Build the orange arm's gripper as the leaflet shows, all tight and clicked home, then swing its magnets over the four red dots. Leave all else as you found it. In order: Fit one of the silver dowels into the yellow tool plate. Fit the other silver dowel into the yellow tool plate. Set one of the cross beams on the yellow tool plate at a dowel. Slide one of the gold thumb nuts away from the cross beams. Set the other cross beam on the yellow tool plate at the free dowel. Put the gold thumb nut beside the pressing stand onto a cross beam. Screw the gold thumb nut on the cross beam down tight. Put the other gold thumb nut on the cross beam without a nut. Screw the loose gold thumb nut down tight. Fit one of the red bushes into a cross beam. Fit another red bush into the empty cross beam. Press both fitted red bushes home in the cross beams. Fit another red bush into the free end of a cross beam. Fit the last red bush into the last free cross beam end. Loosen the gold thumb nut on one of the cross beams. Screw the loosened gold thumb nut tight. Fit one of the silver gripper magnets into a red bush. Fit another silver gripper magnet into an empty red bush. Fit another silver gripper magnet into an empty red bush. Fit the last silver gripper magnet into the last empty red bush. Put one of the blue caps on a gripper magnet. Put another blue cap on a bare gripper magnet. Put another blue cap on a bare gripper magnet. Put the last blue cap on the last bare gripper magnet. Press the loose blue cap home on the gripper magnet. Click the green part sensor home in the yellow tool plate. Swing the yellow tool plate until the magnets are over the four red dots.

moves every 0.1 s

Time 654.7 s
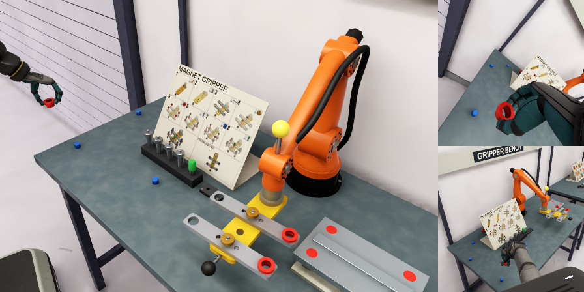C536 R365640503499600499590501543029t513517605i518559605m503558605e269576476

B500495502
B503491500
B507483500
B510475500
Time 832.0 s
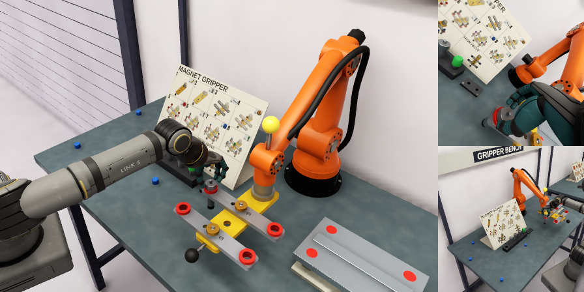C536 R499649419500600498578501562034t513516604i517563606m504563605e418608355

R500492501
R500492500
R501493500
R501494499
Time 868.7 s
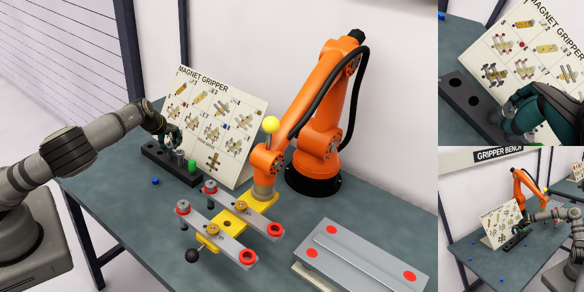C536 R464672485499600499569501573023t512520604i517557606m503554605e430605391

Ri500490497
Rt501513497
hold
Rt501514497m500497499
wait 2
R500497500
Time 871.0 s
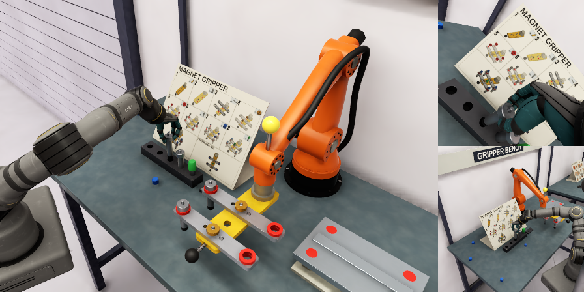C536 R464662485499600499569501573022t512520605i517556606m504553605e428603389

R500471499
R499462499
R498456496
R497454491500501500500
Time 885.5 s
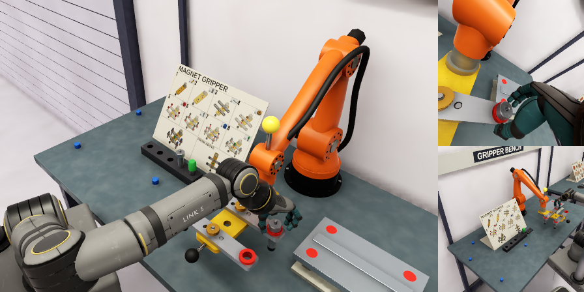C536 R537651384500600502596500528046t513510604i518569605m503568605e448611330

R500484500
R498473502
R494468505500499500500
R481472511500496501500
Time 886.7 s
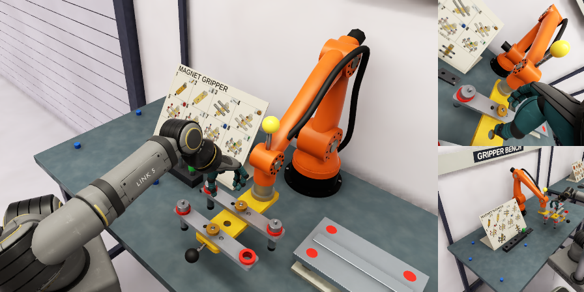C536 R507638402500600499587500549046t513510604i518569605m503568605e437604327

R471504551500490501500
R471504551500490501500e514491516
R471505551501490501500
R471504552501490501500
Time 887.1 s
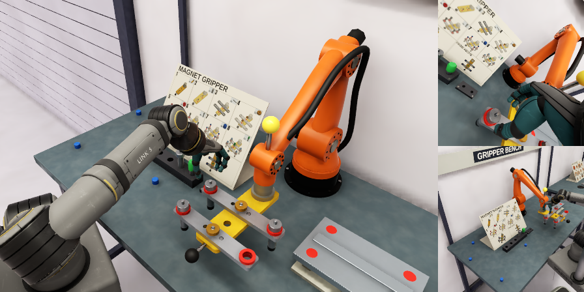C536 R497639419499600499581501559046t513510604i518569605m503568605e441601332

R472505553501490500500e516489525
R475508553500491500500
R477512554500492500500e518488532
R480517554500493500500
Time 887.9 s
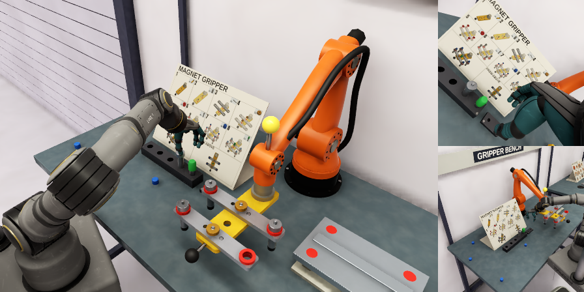C536 R482649455499600499570502572046t513510604i518569605m503568605e452593356

R483521551501493500500e514499545
R483522550501494500500
R483523547501495500500
R485526537
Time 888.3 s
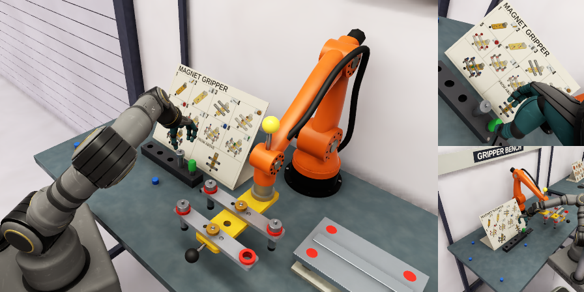C536 R476656471499600499565502576046t513510604i518569605m503568605e456593371

R489527524
R494525512501499500500
R498520505
hold
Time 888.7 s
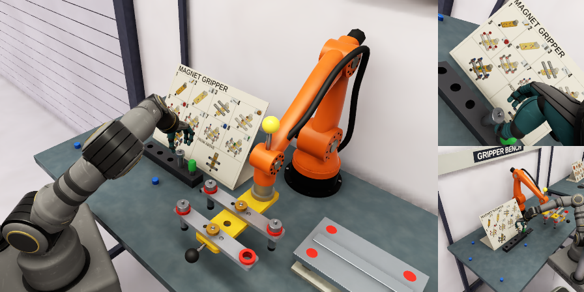C536 R474664476499600499564501577046t513510604i518569605m503568605e457594378

R500505500500500500500
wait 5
R501500499
R502500499
hold
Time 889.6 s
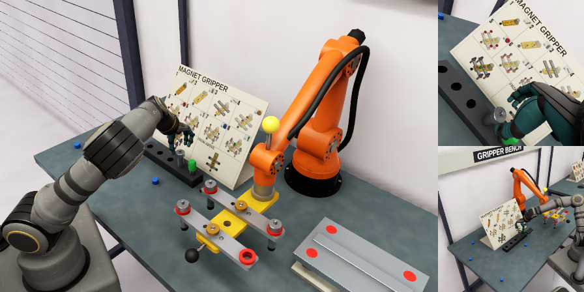C536 R474665476499600499564501577046t513510604i518569605m503568605e458594379

hold
hold
R500501500
R499503501
R499507501
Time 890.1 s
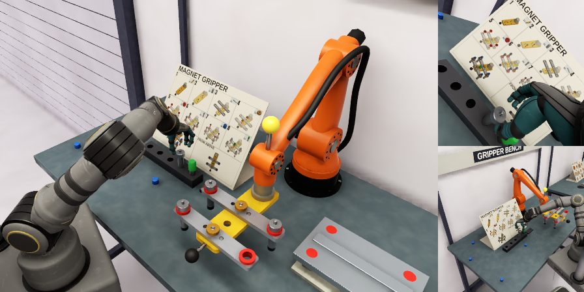C536 R474665476499600499564501577046t513510604i518569605m503568605e458595379

R499509500e504505502
R499511500
R499511499
R499510500
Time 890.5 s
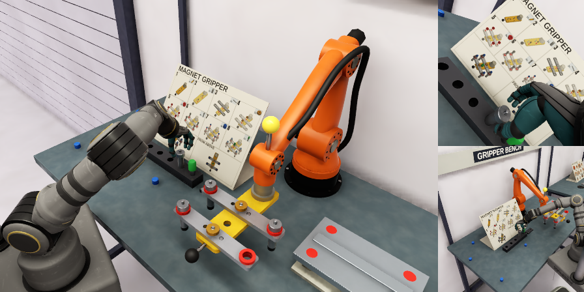C536 R473668476499600499564501577046t513510604i518569605m503568605e459596380

R500508500
R500506500
R501504500
R500502500
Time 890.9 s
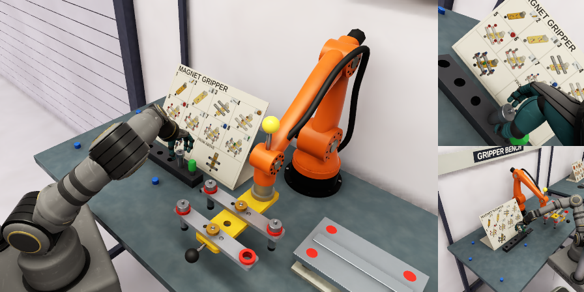C536 R473671476499600499564501577046t513510604i518569605m503568605e459597381

hold
hold
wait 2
Rt500506500i500495500m500495500
hold
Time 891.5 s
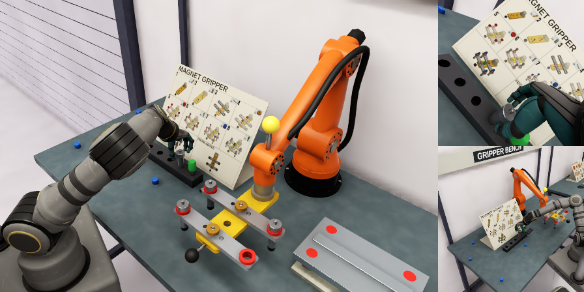C536 R473672476499600499564501577042t513512604i518567605m503566605e459597381

Ri500495500
Rt500504500i500495500m500495500
Rt500504500i500495500m500495500
Rt500504500i500495500
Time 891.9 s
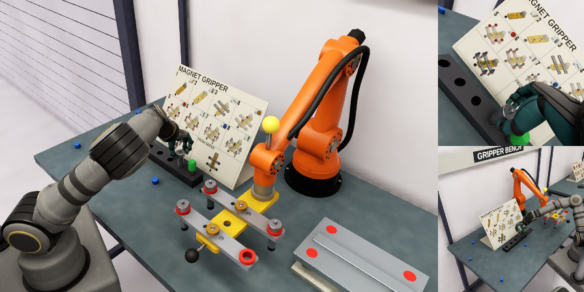C536 R473672476499600499564501577032t513517604i518561605m503561605e459597381

Rt500504500i500495500m500495500
Rt500504500i500495500m500495500
Rt500499500i500495500
Rt500501500i500499500m501500500
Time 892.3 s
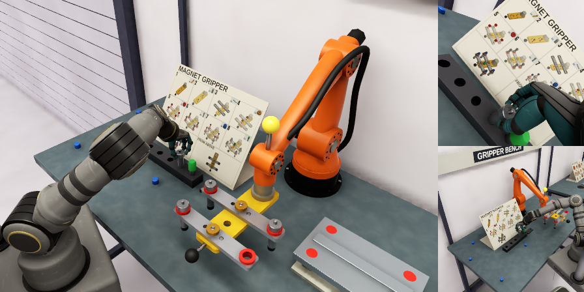C536 R473672476499600499564501577026t513518605i518557606m503556605e459597381

Rt500508498i500496499m501499499
Rt501516497i499493498m500498499
Rt501518495i499490497m500495498
hold
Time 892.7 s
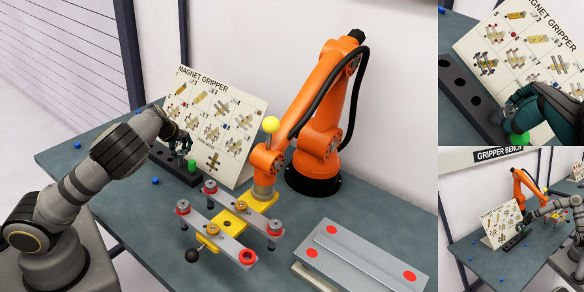C536 R473672476499600499564501577023t513521604i518557605m503557605e459597381

Rt501511498i500492498m500495499
hold
hold
Rt501512497
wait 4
R500497499
R500494500
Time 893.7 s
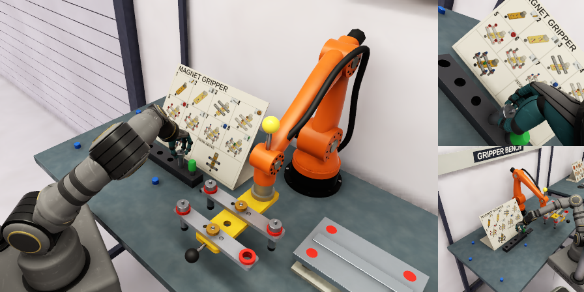C536 R473672476499600499564501577024t513520604i518556605m503557605e459597381

R500489500
R499486499
R499484498
R500484498i499492498m501495498
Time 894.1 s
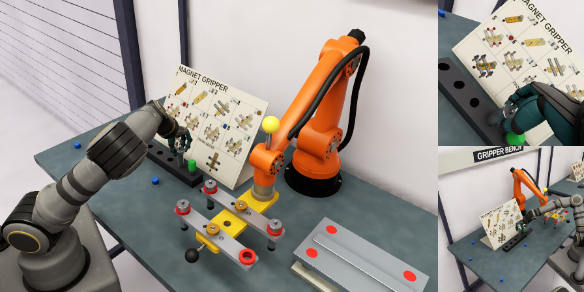C536 R473669476499600499564501577023t513520604i518556605m503557606e458595380

R500485499t501514497i499491498m501494498
R501488500t501516496i499490497
R501490500i499489497
R501493499
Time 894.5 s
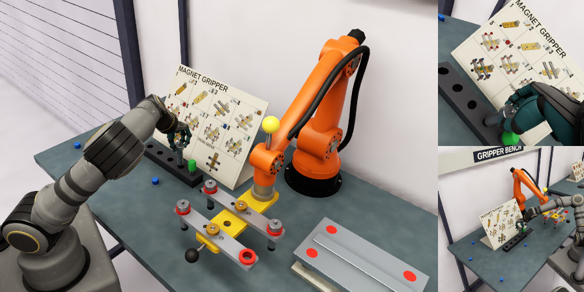C536 R473664476499600499564501577023t513521605i518556605m504557605e458595379

R501495499m500493498
hold
hold
hold
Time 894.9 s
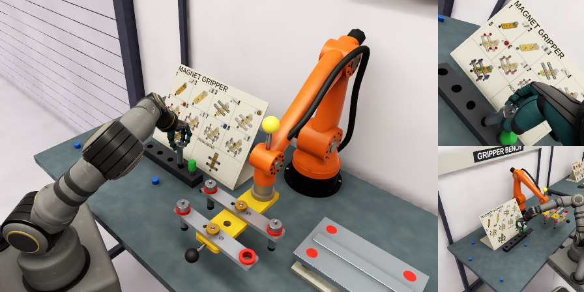C536 R473663476499600499564501577023t513520605i518556605m503556606e458594378

R500492500
R500484500
R499472500
R499464499
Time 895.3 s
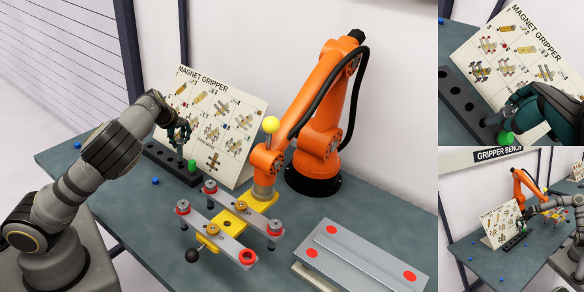C536 R473659476499600499564501577023t513520605i518556605m503556606e457594378

R499457496
R500455491
R503458481500502500500e492493480
R506464471500504500500
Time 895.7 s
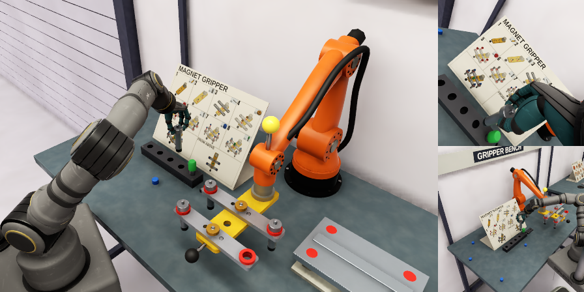C536 R473645474499600500564501577023t513520605i518556605m503556606e454591373

R509469463500506500500
R511472458499507500500e490498465
R512472456499507500500
R512473455499507500500
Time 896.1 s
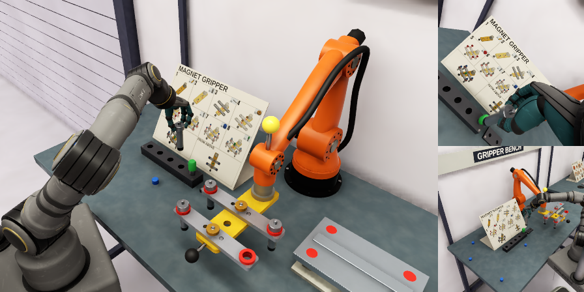C536 R476635461499600500569501572023t513520605i518556605m503556606e451590362

R512473454500507500500e490505464
R511475453500507500500
R511477454500507500500
R512479454499507500500e491510469
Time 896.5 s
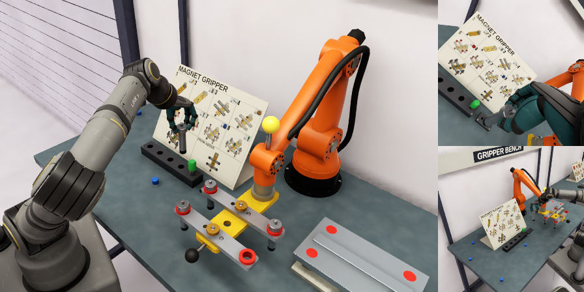C536 R479627448499600500574500567023t513520605i518556605m503556606e447592350

R514482454499507500500
R517486453499507500500
R521491453500508500500e490514473
R524495453500508500500
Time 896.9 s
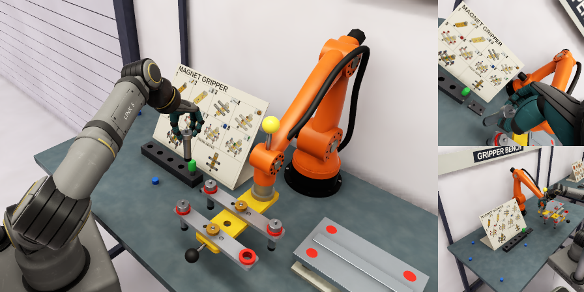C536 R485622431500600500580500560023t513520605i518555605m503556606e444596340

R525498452499508501500
R525499450499508500500e489515476
R524500450499508500500
R524500450500508500500
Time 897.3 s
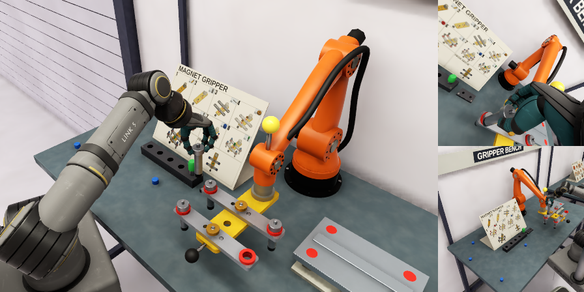C536 R493621415500600500585501553023t513520605i518555605m503556606e440601332

R523500452500508500500e488513482
R521499453499508500500
R522500454499508500500
R523502454499508500500e491511488
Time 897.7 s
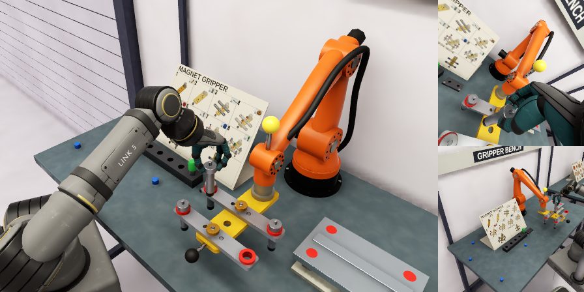C536 R500621399499600500589501545023t513520605i518555605m503556606e436605326

R526504454500507500500
R527506454500507500500
R528507454500507500500e497510491
R529507455499507500500
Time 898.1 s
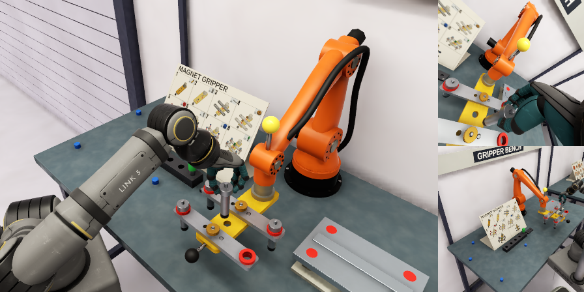C536 R509623383499600500593501537023t513521605i518555605m503556606e434608322

R529507456499507500500
R529507458499506500500e502508497
R522510467500505499500
R515514477500504499500
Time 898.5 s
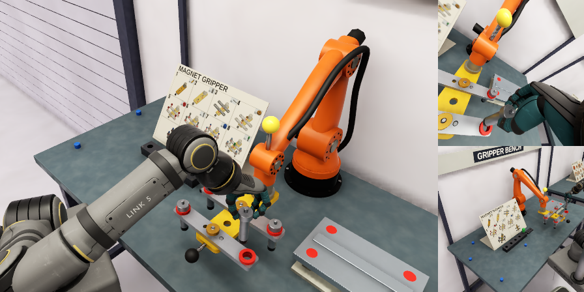C536 R519626369499600500595501530023t513521605i518555605m503556606e435611321

R507516489
R503514496
R500510500e496499499
R500504501
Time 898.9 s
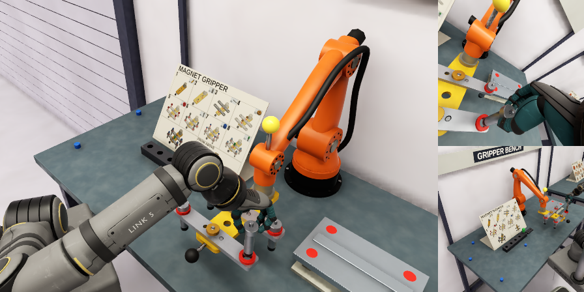C536 R520631366500600500596501528023t513521605i518555605m503556606e434613320

hold
hold
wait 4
R500500501
hold
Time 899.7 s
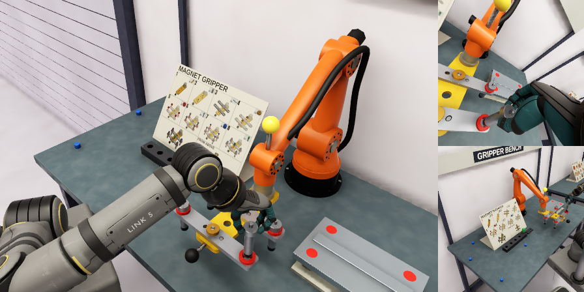C536 R520631367500600500596500528023t513521605i518555605m503556606e433612320

hold
R501499501
Rt502516495i499491497m501493496
hold
hold
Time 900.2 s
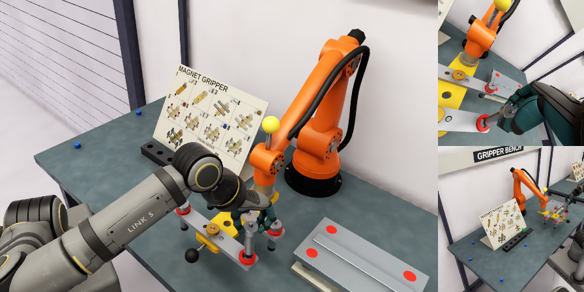C536 R520631367500600500596500528023t514520604i518555605m503556605e433612320

hold
R500500501499500500500
R500501502
R501502502498500500500
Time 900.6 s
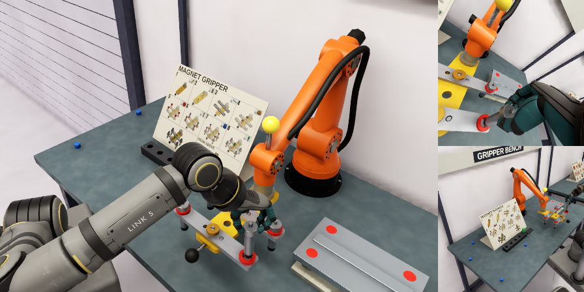C536 R520632367500600499596501528023t514520604i517555605m504556604e433612320

hold
R501501501
R500500501
R500500502
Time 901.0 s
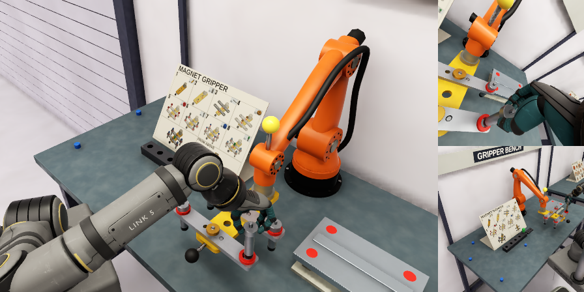C536 R521632367500600498596501528023t514520604i517555605m504556604e433612320

hold
R500499501
hold
hold
Rt500516496m500494498
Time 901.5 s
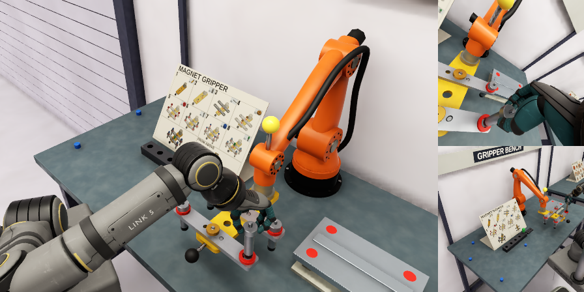C536 R520632367500600498596501528023t514520604i517555605m504556604e433612320

hold
hold
R500500501501500500500
R500501501501500501500
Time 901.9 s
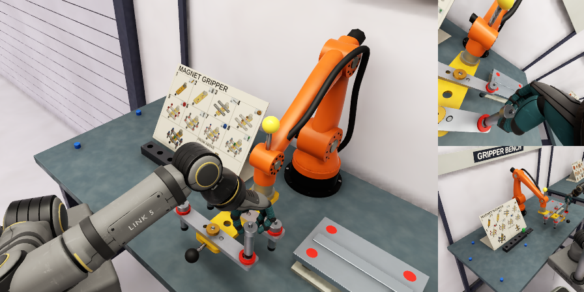C536 R520632367500600498596501528023t513520604i517555605m503556605e433612320

hold
R501500500501500501500
hold
hold
